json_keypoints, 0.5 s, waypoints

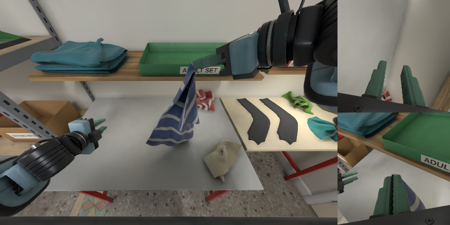R 473 -74 1193, 62 63 -47, 72 -70 0, 2. L 486 276 937, 88 -4 -48, 48 0 88, 24. Base. Head 0 46. Camera 197 0 1306, 70 0 -72, 0 -100 0
{"right": {"points": [399.4, -150.0, 1249.2, 465.4, -66.3, 1193.0, 481.4, -81.9, 1193.0]}, "left": {"points": [381.0, 280.3, 994.0, 497.0, 276.0, 956.2, 475.8, 276.0, 917.3]}, "base": [0.0, 0.0, 0.000], "head": [0.002, 0.799]}

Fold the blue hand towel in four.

{"right": {"points": [403.1, -145.9, 1323.2, 463.6, -51.5, 1279.5, 479.4, -63.8, 1279.3]}, "left": {"points": [381.0, 280.2, 994.1, 496.9, 275.9, 956.1, 475.8, 275.9, 917.3]}, "base": [-0.2, -0.6, 0.000], "head": [0.002, 0.800]}
